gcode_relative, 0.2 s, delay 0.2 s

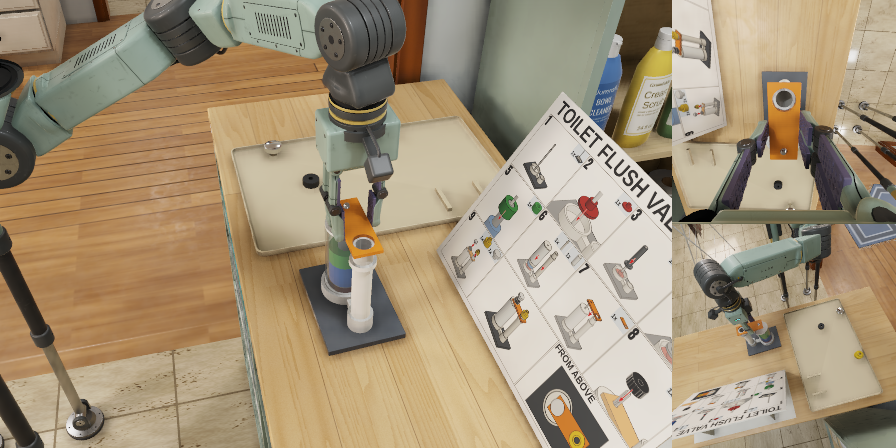R 694 -349 1039, 1 1 -100, -100 -4 -1, 37. Base. Camera 513 -931 1565, 19 72 -66, 97 -25 1

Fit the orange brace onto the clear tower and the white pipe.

G91 G1 X0.2 Y0.3 Z-3.6 A0.0 B0.0 C0.0 S28.8
